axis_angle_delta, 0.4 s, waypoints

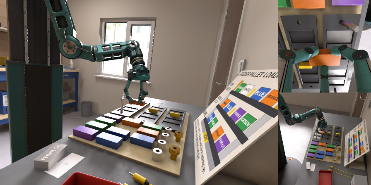R 344 301 85, 1 0 -100, -99 13 -1, 37, tips 0 -23 151, 20 11 151, -29 17 153. Base. Camera 799 -158 235, -69 71 -17, 70 71 10

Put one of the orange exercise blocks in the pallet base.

position: -4.9 0.6 -2.2; rotation: 0.19 0.55 0.82 1.2; gripper: 2.2; thumb: -0.1 0.4 -0.1; index: -1.0 0.1 -0.3; middle: 1.8 -1.0 -0.7
base: 0.0 0.0 0.0
